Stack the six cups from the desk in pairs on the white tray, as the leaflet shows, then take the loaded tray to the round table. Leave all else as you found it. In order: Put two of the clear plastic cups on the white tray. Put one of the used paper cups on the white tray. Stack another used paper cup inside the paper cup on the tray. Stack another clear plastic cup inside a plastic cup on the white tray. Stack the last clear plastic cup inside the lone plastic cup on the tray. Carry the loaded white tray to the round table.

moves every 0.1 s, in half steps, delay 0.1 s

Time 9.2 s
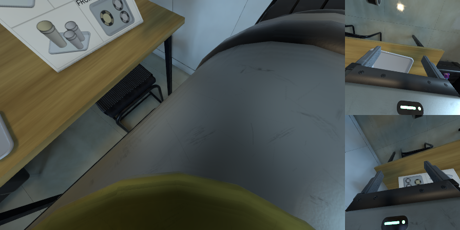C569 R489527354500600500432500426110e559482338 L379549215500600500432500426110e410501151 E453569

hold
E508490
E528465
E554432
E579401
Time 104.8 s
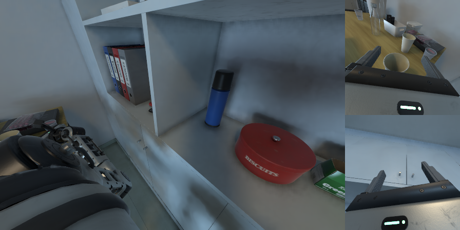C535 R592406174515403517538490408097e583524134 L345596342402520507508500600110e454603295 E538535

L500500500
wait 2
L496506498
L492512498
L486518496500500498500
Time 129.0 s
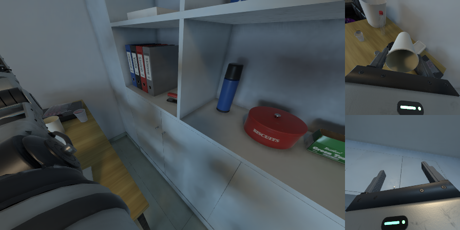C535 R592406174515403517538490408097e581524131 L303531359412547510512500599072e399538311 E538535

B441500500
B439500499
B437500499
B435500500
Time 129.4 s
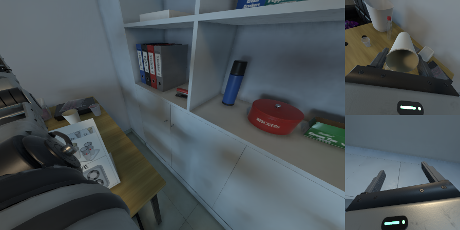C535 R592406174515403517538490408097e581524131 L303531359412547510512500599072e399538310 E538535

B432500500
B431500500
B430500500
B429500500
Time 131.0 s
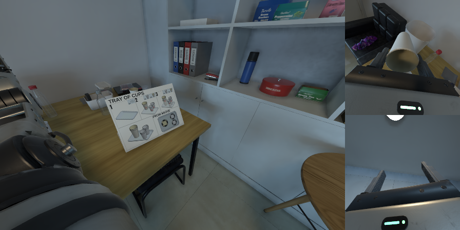C535 R592406174515403517538490408097e580524131 L303531359412547510512500599072e399538310 E538535

B434500500
B436500500
B438500500
B440500500
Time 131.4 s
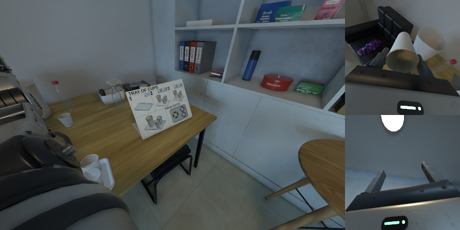C535 R592406174515403517538490408097e581524131 L303531359412547510512500599072e399538311 E538535

B443500500
B446500500
B449500500
B452500500
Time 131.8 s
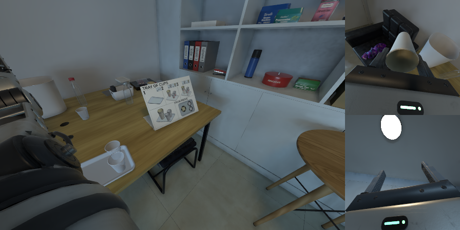C535 R592406174515403517538490408097e581524132 L303531359412547510512500599072e399538311 E538535

B455500500
B458500500
B461500500
B465500500
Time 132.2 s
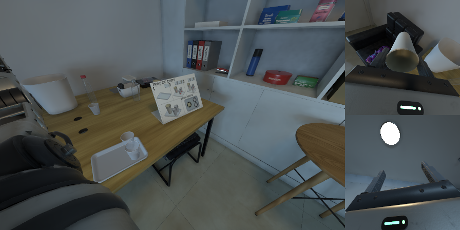C535 R592406174515403517538490408097e582524132 L303531359412547510512500599072e400538312 E538535

B469500500
B473500500
B477500500
B480500500
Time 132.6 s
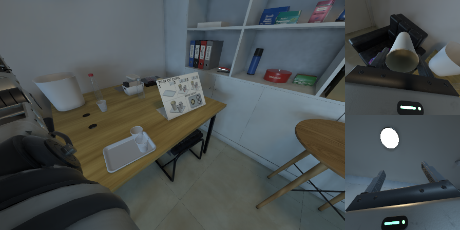C535 R592406174515403517538490408097e582524133 L303531359412547510512500599072e400538313 E538535

B484500500
B489500500
B493500500
L502500502
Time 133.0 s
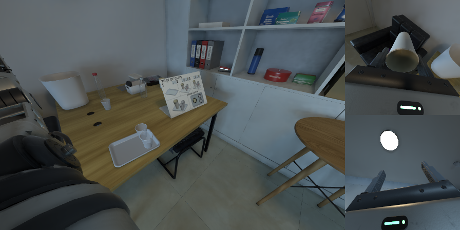C535 R592406174515403517538490408097e583524134 L303531359412547510512500599072e401538313 E538535

hold
hold
hold
hold
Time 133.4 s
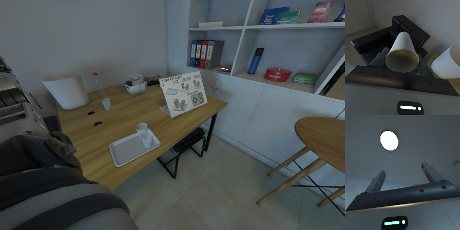C535 R592406174515403517538490408097e583524134 L303531359412547510512500599072e401538313 E538535

L508508500500498498500
L520516500502496494500
L530524498504496490500
L538530497504494488500
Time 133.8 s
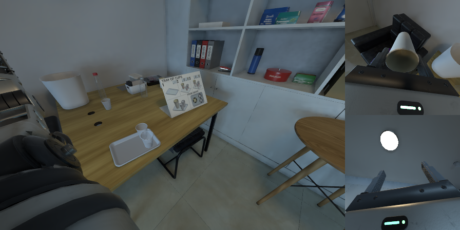C535 R592406174515403517538490408097e583524134 L306533359414550509510499600072e402542314 E538535

L550542499504490486500
L560548501506488482500
L562550501506488480500
L562548499506490482500
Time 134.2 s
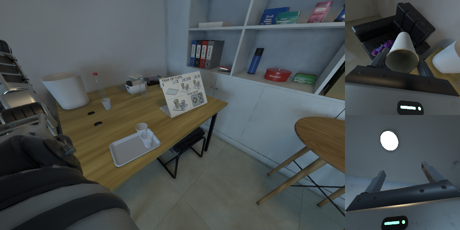C535 R592406174515403517538490408097e583524134 L318542359420559505502494600072e405552315 E538535

L562550497506490482500
L564550497506488480500
L564546497506488480500
L564544497506488482500
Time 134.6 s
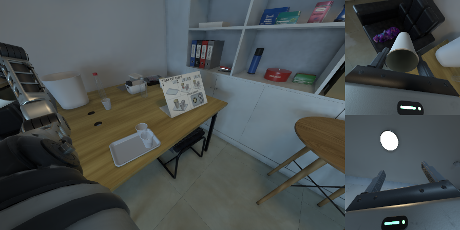C535 R592406174515403517538490408097e583524134 L332553358428570502493489599072e411561316 E538535

L564544499506488482500
L564544501506488480500
L566542501506488480500
L568540499506490480500
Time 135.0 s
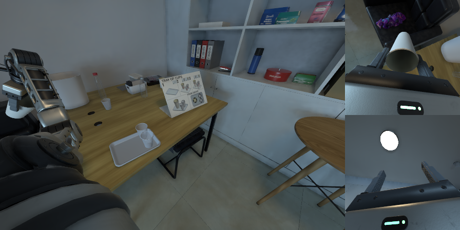C535 R592406174515403517538490408097e583524134 L346563358439579500483486597072e417568318 E538535

L568540497504490480500
L568540497504488482500e550526519
L568542499506488482500e568524527
L570542499506490482500e572518527
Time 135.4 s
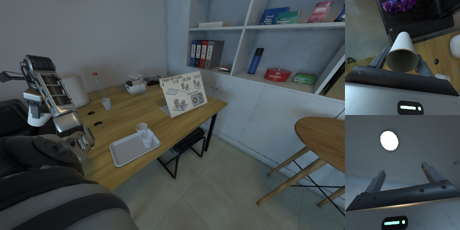C535 R592406174515403517538490408097e583524134 L362571357450587499472485595072e428574321 E538535

L570540497506490480500e572514525
L570538497506488480500e574508525
L570536499506488482500e576502523
L570534499506488482500e574498519
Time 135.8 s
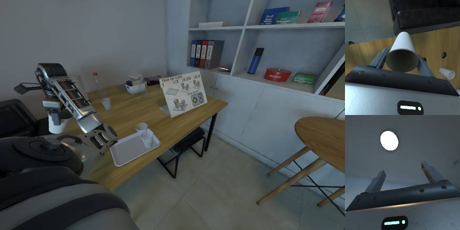C535 R592406174515403517538490408097e583524134 L377580357463593501463484591072e444577326 E538535

L570532497504488480500e572494517
L570532497504488480500e576486517
L572532499506490480500e582480515
L574530497506490482500e584474511
